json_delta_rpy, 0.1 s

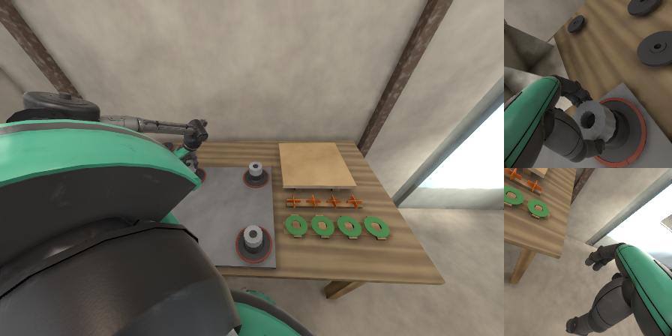R 401 -337 216, 0 1 -100, 91 42 1, 84, tips 15 -3 124, 24 96 125, 6 96 125, -10 40 66, -22 39 59. L 254 667 78, 0 0 -100, 63 -77 0, 50, tips 15 -13 124, 23 -78 125, 6 -78 125, -10 -43 56, -22 -42 51. Base. Head 45 42. Camera 85 59 591, 48 53 -70, 71 -71 -4

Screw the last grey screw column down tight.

{"left": {"position": {"x": 0.0, "y": 0.0, "z": -0.5}, "rotation": {"roll": 0.0, "pitch": 0.1, "yaw": -4.0}, "grip": 0.36}}
